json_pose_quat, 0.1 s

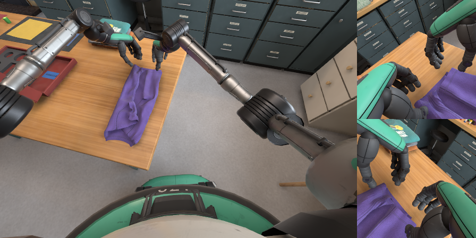R 636 54 53, -4 26 -97, 99 17 1, 37, tips 15 21 124, 21 73 125, 4 73 125, -13 73 122, -28 75 109. L 661 149 56, -15 -22 -96, -80 60 -1, 38, tips 15 -20 124, 21 -73 126, 4 -73 126, -13 -74 122, -28 -75 109. Base. Head -4 54. Camera 132 -5 478, 46 -4 -89, -7 -100 1
{"right": {"position": [0.636, 0.054, 0.053], "rotation": [0.098, -0.639, -0.758, -0.086], "gripper": 0.037, "thumb": [0.015, 0.021, 0.124], "index": [0.021, 0.073, 0.125], "middle": [0.004, 0.073, 0.125], "ring": [-0.013, 0.073, 0.122], "little": [-0.028, 0.075, 0.109]}, "left": {"position": [0.661, 0.149, 0.056], "rotation": [0.118, 0.442, -0.887, 0.064], "gripper": 0.038, "thumb": [0.015, -0.020, 0.124], "index": [0.021, -0.073, 0.126], "middle": [0.004, -0.073, 0.126], "ring": [-0.013, -0.074, 0.122], "little": [-0.028, -0.075, 0.109]}, "base": [0.000, 0.000, 0.000], "head": [-0.069, 0.942]}

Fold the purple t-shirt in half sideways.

{"right": {"position": [0.639, 0.059, 0.048], "rotation": [0.098, -0.639, -0.758, -0.089], "index": [0.021, 0.072, 0.125], "middle": [0.004, 0.074, 0.125], "ring": [-0.013, 0.074, 0.122], "little": [-0.028, 0.076, 0.109]}, "left": {"position": [0.664, 0.147, 0.050], "rotation": [0.117, 0.442, -0.887, 0.063]}, "head": [-0.067, 0.942]}
